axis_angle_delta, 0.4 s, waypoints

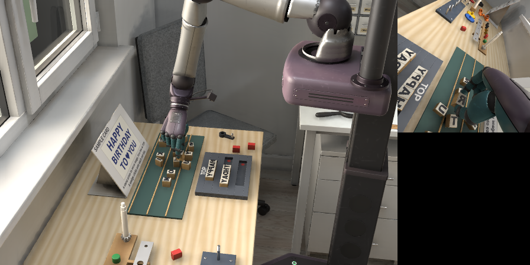R 474 26 75, 0 0 -100, -5 100 0, 11, tips 15 28 124, 15 64 125, 7 45 63, -10 42 56, -22 41 51. Base. Camera 11 1352 986, 25 -82 -51, -96 -29 0

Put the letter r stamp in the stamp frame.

position: -4.4 -1.7 0.0; rotation: 0.00 -0.01 -1.00 31.7; gripper: 0.0; thumb: 0.2 1.5 -0.4; index: 0.3 -1.4 -0.4; middle: 0.0 0.0 0.0; ring: 0.0 0.0 0.0; little: 0.0 0.0 0.0
base: 0.0 0.0 0.0
